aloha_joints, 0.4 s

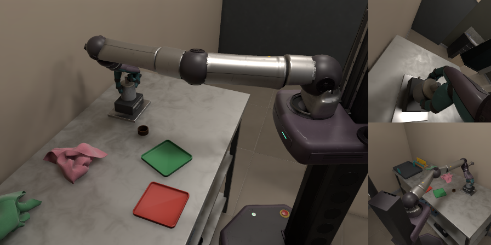R joints 5 88 -78 25 41 95 103, 651 -295 111, 0 -1 -100, -68 -73 1, 51, tips 17 14 125, 24 80 126, 5 80 126, -10 42 56, -22 42 51. Torso joints 729. Base. Camera 483 784 766, -4 -79 -61, -100 4 2
[0.080, 1.531, -1.356, 0.440, 0.723, 1.658, 1.801, 0.53, 0.017, 0.014, 0.125, 0.024, 0.080, 0.126, 0.005, 0.080, 0.126, -0.010, 0.042, 0.056, -0.022, 0.042, 0.051, 0.729, 0.000, 0.000, 0.000]

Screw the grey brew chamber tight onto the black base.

[0.175, 1.547, -1.338, 0.261, 0.738, 1.783, 1.923, 0.38, 0.014, 0.033, 0.122, 0.022, 0.067, 0.124, 0.006, 0.067, 0.123, -0.010, 0.042, 0.056, -0.021, 0.042, 0.051, 0.729, 0.000, 0.000, 0.000]
